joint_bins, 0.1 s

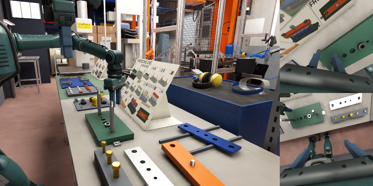R joints 123 50 -85 124 -55 102 -102, 304 -174 317, 0 0 -100, 0 -100 0, 110. L joints 95 14 -107 77 98 -76 11, 513 39 79, 0 0 -100, -77 -64 0, 37. Torso joints 420. Base. Camera 265 -719 337, 43 87 -25, 90 -44 1

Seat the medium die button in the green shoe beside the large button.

128 128 128 128 128 128 128 255 128 137 129 126 127 126 114 87 128 128 128 128
